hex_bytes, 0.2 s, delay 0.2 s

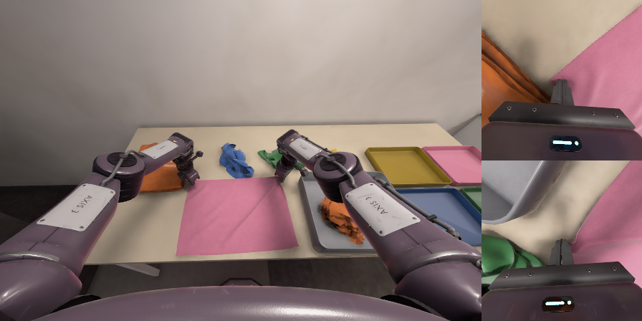R 211 732 483, 0 100 0, -69 0 -73, 2. L -245 742 467, 0 100 0, 73 0 -68, 0. Base. Head 0 50. Camera 757, 0 77 64, 100 0 0

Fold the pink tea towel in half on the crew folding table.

7FF7FB7F4800800800FFD80480D7E9800800800FFF800800800800800
